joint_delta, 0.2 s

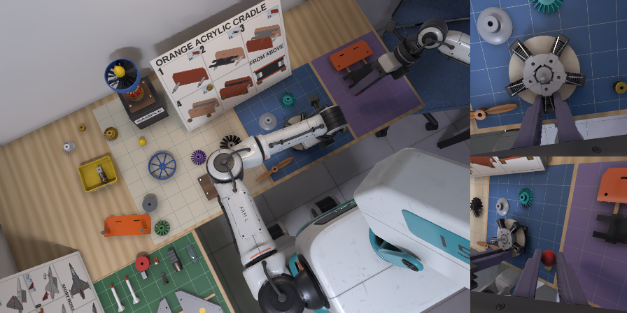R joints 88 74 -96 104 -65 69 -157, 418 -273 126, -1 50 -87, 1 -87 -50, 25. L joints 76 0 -93 94 76 -88 96, 344 -80 46, 0 0 -100, 1 -100 0, 19. Torso joints 372. Base. Camera 228 259 1124, 17 -9 -98, -45 -89 0

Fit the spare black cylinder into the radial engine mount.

R500500500500500500500475 L504501504504504495502481 B500500500
